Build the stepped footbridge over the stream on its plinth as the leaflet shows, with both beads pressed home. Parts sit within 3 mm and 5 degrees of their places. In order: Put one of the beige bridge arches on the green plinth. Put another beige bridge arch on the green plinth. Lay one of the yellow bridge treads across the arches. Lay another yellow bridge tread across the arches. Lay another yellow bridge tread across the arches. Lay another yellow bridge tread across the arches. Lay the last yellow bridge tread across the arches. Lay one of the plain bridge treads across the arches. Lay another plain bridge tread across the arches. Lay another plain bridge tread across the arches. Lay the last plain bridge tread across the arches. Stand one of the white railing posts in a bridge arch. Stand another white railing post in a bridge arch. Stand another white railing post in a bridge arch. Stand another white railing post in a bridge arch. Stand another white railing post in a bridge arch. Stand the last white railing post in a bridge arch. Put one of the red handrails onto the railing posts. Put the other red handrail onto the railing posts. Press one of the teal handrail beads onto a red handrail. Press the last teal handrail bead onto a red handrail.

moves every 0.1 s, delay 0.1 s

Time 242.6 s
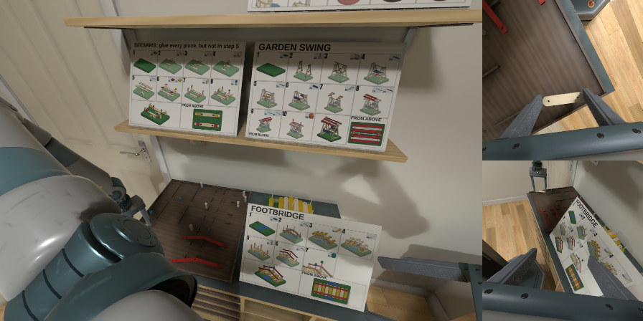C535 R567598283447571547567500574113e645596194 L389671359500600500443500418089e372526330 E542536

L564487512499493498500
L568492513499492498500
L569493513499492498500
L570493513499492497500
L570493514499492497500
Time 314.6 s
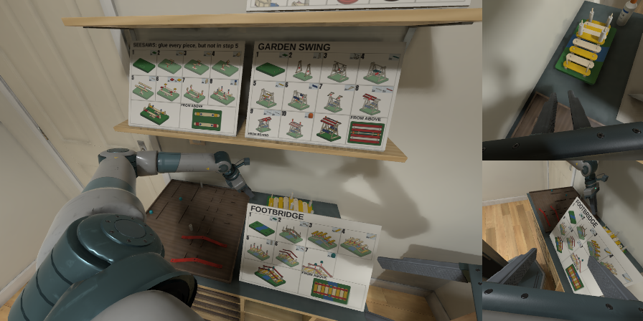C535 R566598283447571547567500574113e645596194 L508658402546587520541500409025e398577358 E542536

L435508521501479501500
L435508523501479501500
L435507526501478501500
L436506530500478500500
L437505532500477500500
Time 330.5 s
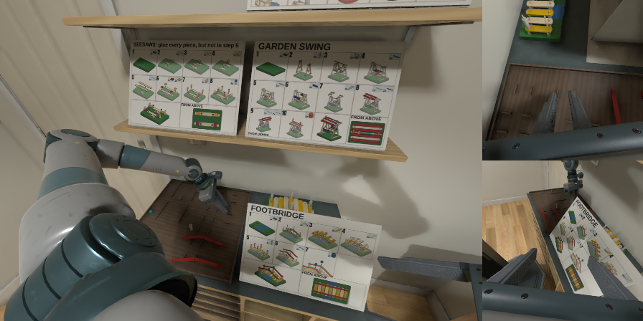C535 R566597283447571547567500574113e645595194 L480662381543590501501500400025e385559351 E542536

L438502471500516502500
L440503474500514502500
L445505476500511502500
L454506481500507501500
L462506484500504501500
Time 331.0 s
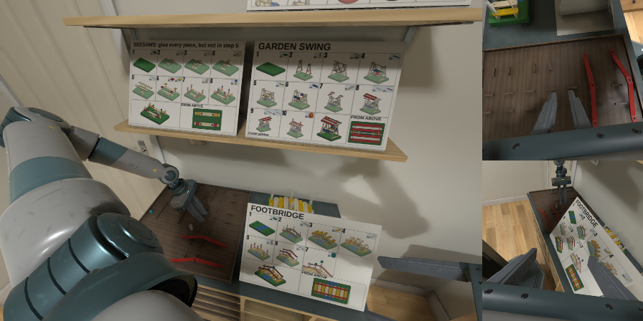C535 R566597283447571547567500574113e645595194 L454664370540591493481500402025e378541343 E542536

L471505489
L477503491
L482502493
L486501494
hold
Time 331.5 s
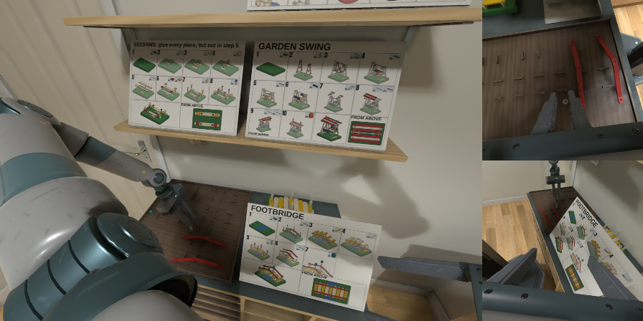C535 R566597283447571547567500574113e645595194 L445666367540591492480500402025e377537341 E542536

hold
hold
L499499499
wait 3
L500505499499501500500
L500512499
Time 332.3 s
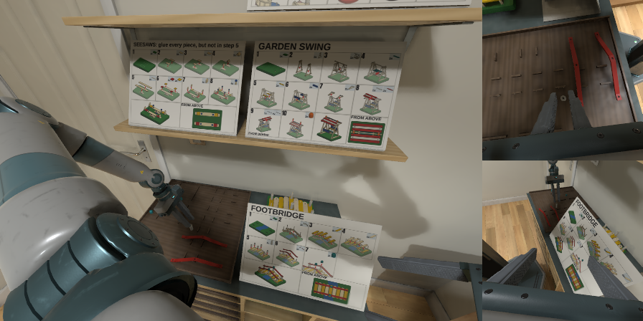C535 R566597283447571547567500574113e645595194 L444666366540591492480500402025e376537340 E542536

L501516499
L500516499
L499513499
L500511498
L500508499
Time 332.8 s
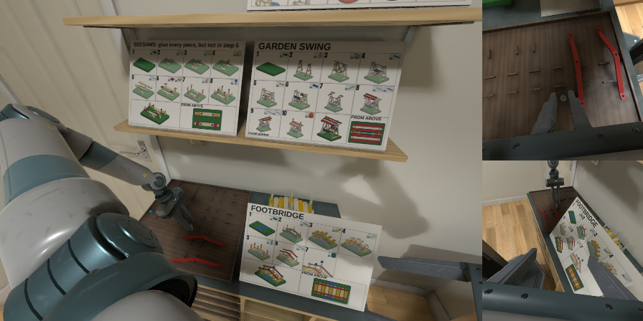C535 R566597283447571547567500574113e645595194 L444672366540591491479499402025e377541342 E542536

L500506499
hold
hold
hold
hold
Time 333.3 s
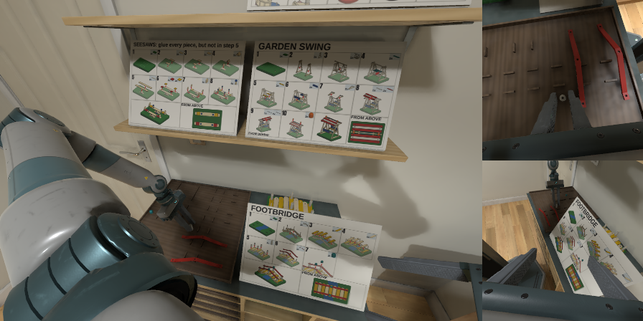C535 R566597283447571547567500574113e645595194 L444675366540591491479499402025e378543343 E542536

L500499498500500500496
hold
L500499499500500500496
hold
L500499499501500500496
hold
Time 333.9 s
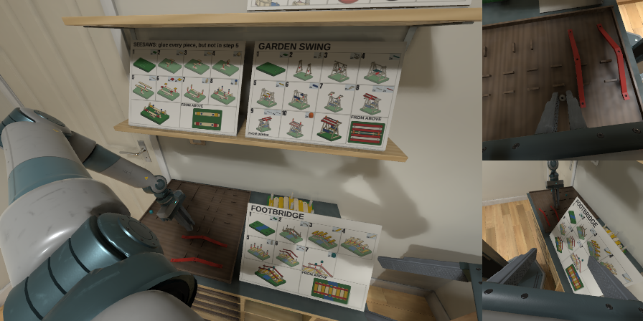C535 R566597283447571547567500574113e645595194 L444675366540591491479499402017e378543343 E542536

L500499498500500500497
hold
L500499499500500500497
hold
hold
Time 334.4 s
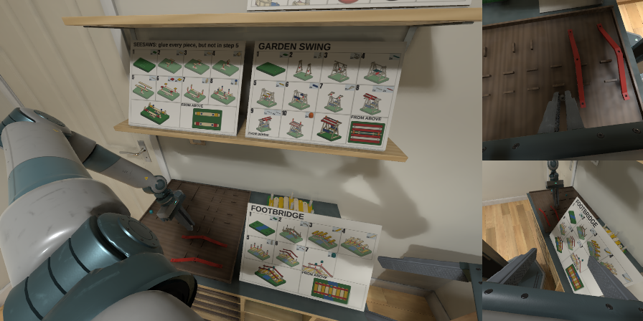C535 R566597283447571547567500574113e645595194 L444675366540591491479499402012e378543343 E542536

hold
L500489499
L502480500
L512472504e496489494
L526470508500499500500
L542475514500498500500
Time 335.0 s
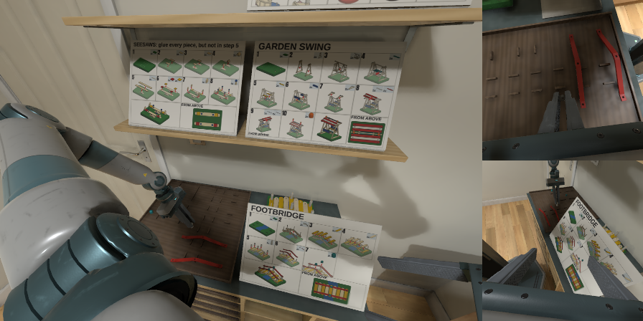C535 R566598283447571547567500574113e645596194 L447668368540591491479500402012e377540341 E542536

L554482518500497500500
L561487521500497500500
L563488522500496500500
L562488522501496500500
L561488522501496499500
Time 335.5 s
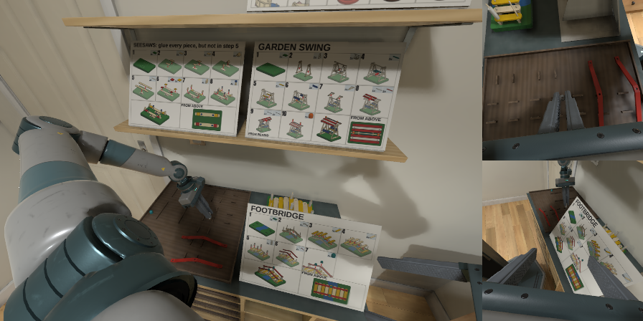C535 R566598283447571547567500574113e645596194 L470663375540591492483499401012e382552347 E542536

L563488523501496499500
L565488523501496500500
L566488523501496500500
L565487522501496500500
L566487518501496500500
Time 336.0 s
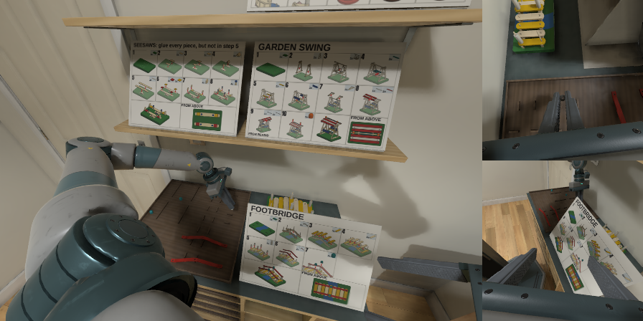C535 R566598283447571547567500574113e645596194 L493659384540591494488499401012e391567354 E542536

L566486514501495500500
L567487510501495500500
L565488507500495500500e554529522
L559492503500496500500
L552495500
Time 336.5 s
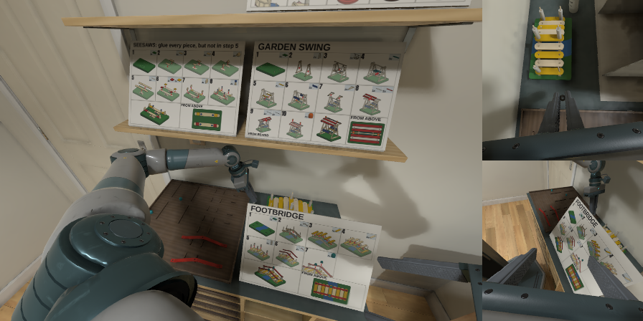C535 R566597283447571547567500574113e645595194 L522654389540591497495499400012e414584365 E542536

L541497497
L533498496501499499500
L524498495
L519499496
L514499497
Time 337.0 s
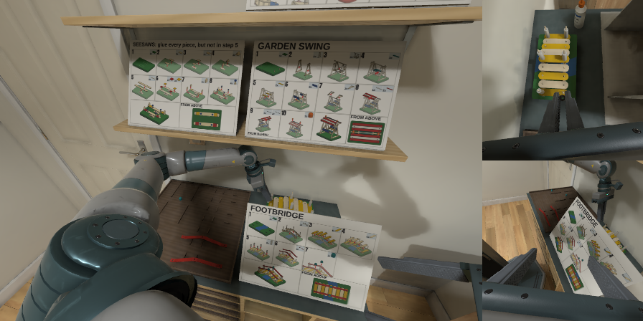C535 R566597283447571547567500574113e645595194 L535653388541591498496500400012e425589368 E542536

L511499498
L506499498
hold
L501499498
hold
hold
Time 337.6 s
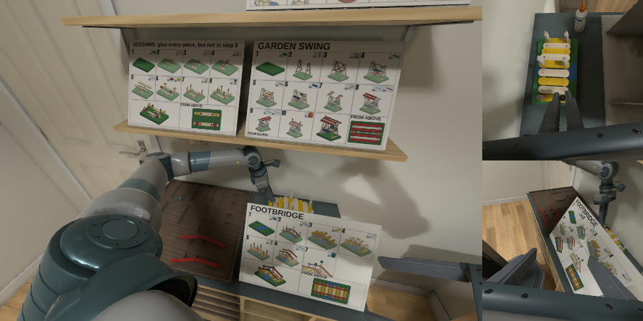C535 R566597283447571547567500574113e645595194 L538653388541591498496500400012e428590368 E542536

hold
L499500500
L499502501
L498503501
L499503501
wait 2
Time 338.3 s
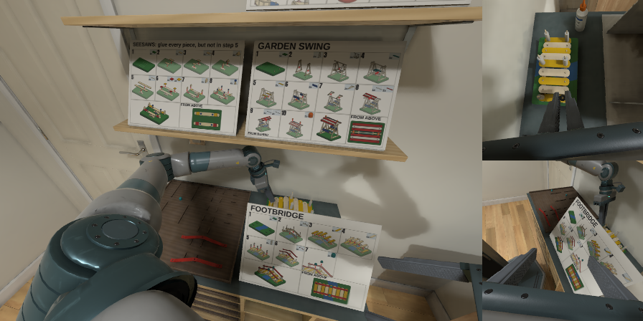C535 R566597283447571547567500574113e645595194 L538654389541591498496500400012e428590368 E542536

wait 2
L500499498
hold
L500500498
hold
L500501498
hold
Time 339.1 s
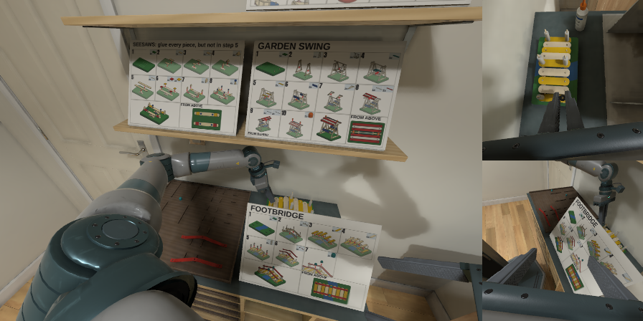C535 R566597283447571547567500574113e645595194 L538655388541591498496500400012e428590368 E542536

L500501498
L500502499
L499502499
L499502499
hold
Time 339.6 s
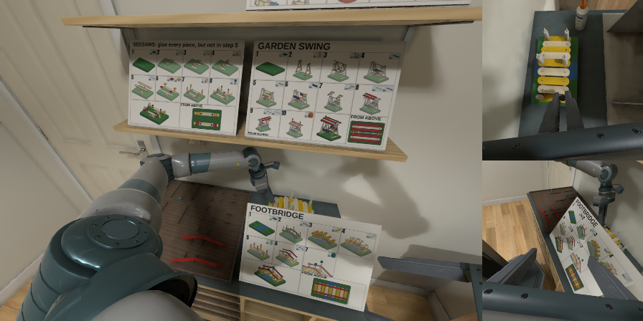C535 R566597283447571547567500574113e645595194 L538656388541591498496500400012e428591368 E542536

hold
hold
L500501499
L500502499
L500504499
L500506499
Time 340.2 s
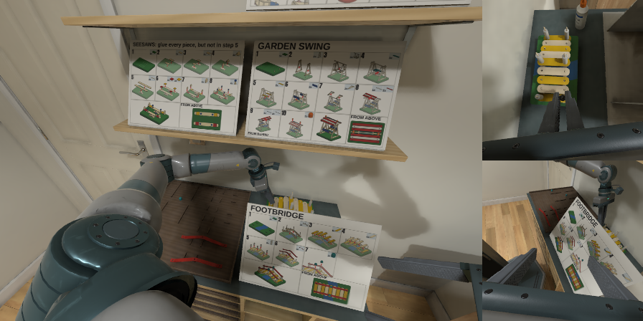C535 R566597283447571547567500574113e645595194 L538657388541591498496500400012e428591368 E542536

L500508499
L500510499
L499511499
L499512499
L499512499
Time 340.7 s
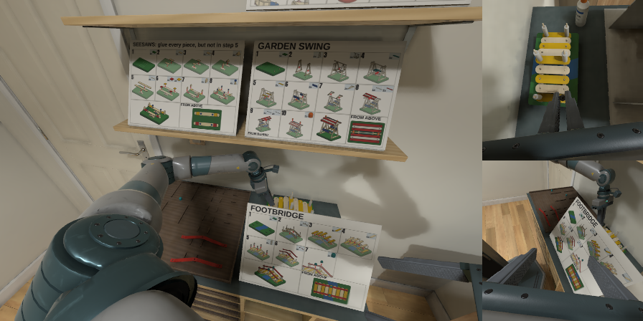C535 R566597283447571547567500574113e645595194 L538661388541591498496500400012e428593367 E542536

L500511499
L500509499
L500507499
hold
L500503499
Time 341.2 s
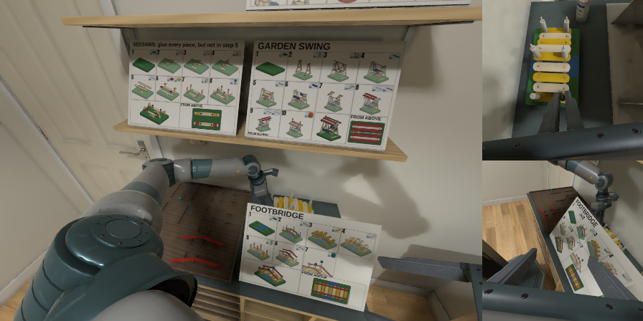C535 R566597283447571547567500574113e645595194 L538665388541591498496500400012e428594366 E542536

hold
hold
hold
hold
L499499499500500501513
L499499498
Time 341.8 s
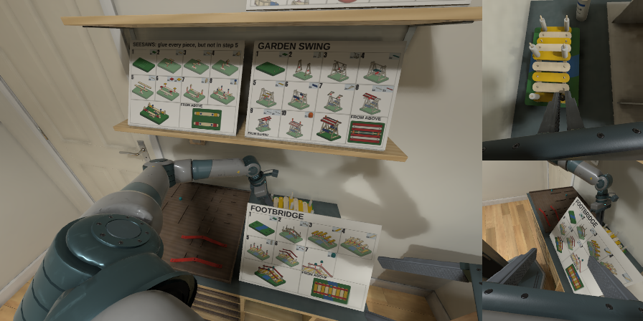C535 R566597283447571547567500574113e645595194 L538666388541591498496500400020e429595366 E542536

hold
hold
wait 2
L500494499
L500487500
L496478500
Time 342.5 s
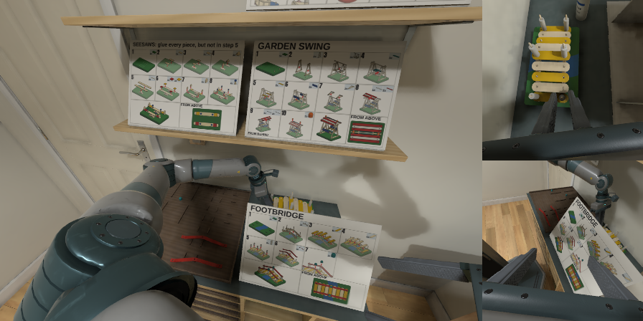C535 R566597283447571547567500574113e645595194 L538665388540592498496500400025e429594366 E542536

L489472499
L481473499
L473481499
L475489499
L483495499
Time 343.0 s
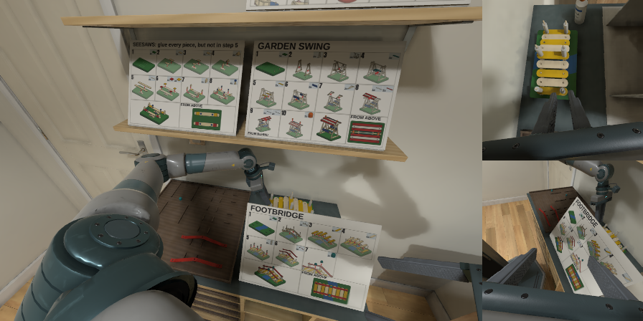C535 R566597283447571547567500574113e645595194 L532657388540592498496500400025e424590367 E542536

hold
hold
hold
hold
hold
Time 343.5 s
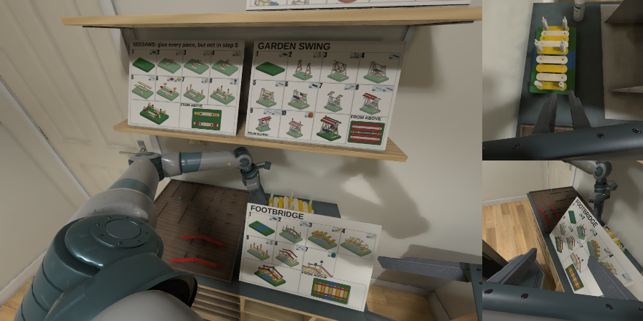C535 R566597283447571547567500574113e645595194 L529656389540592498496500400025e420588366 E542536

hold
Le502511496
Le503517494
hold
hold
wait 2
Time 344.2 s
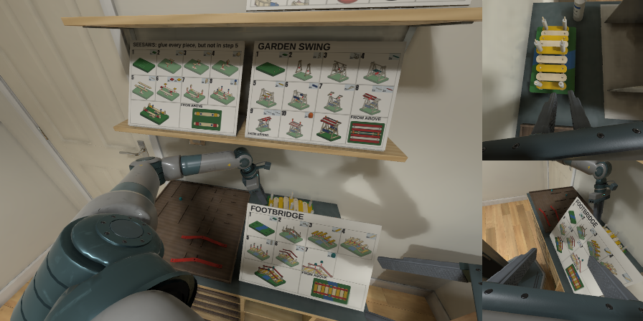C535 R566597283447571547567500574113e645595194 L529656389540592498496499400025e420592365 E542536

L490501498500501500500
L479502497500502500500
L464502496500503501500
L453502494501504501500
L443503491501505502500
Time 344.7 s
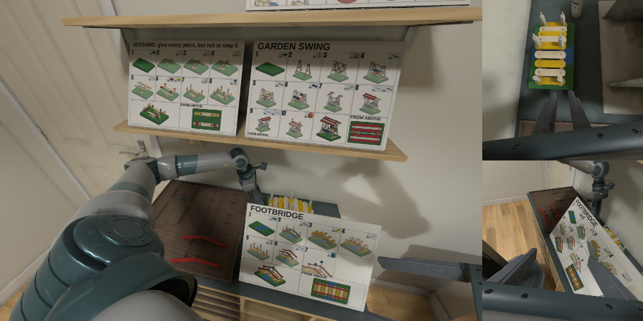C535 R566597283447571547567500574113e645595194 L522657388540592497494500400025e412588362 E542536

L437504486500505502500
L435505479500506503500
L435505474500506503500
L438504467500506503500
L440504463500505503500
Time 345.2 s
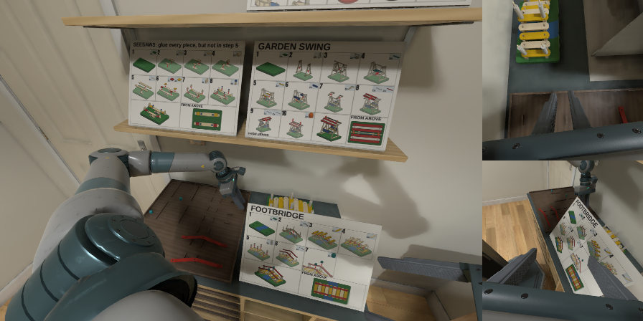C535 R566597283447571547567500574113e645595194 L497659382537593495487500401025e393573355 E542536

L442504459500505503500
L442504458500505503500
L443506457500504503500
L444508458500503502500
L449509463
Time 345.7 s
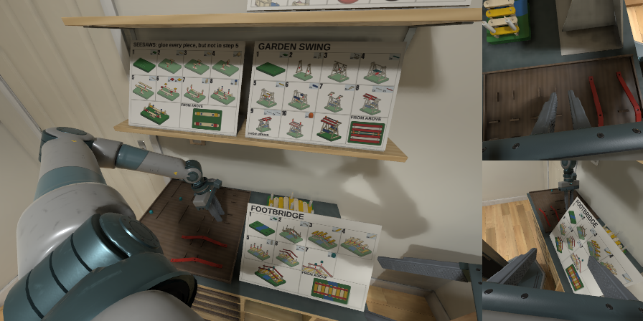C535 R566597283447571547567500574113e645595194 L476662368533594494481501402025e383555349 E542536

L455508469499502501500
L464507475
L472507480
L479505484
L484503488
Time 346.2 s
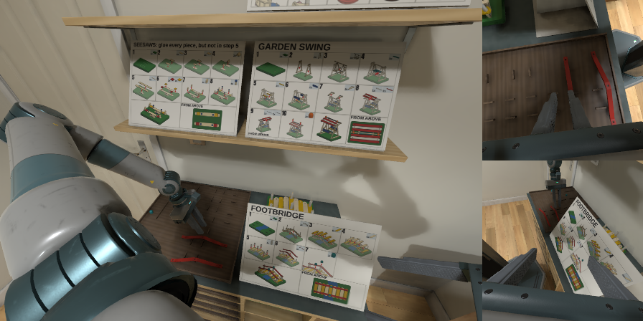C535 R566597283447571547567500574113e645595194 L457666356532595493479500402025e380539344 E542536

L490501492
hold
hold
L500499498
hold
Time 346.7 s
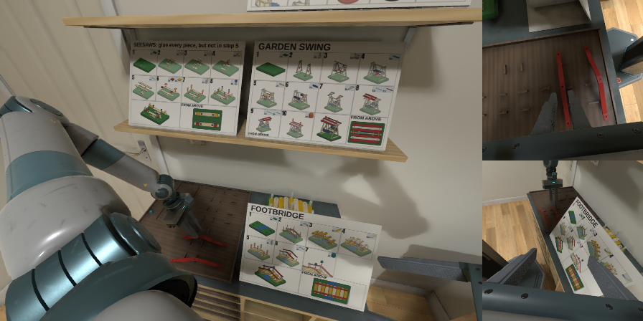C535 R566597283447571547567500574113e645595194 L454666353531595493478499402025e380538344 E542536

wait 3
L502505498
L504511497501499499500
L505515496
L505514496
L503512497
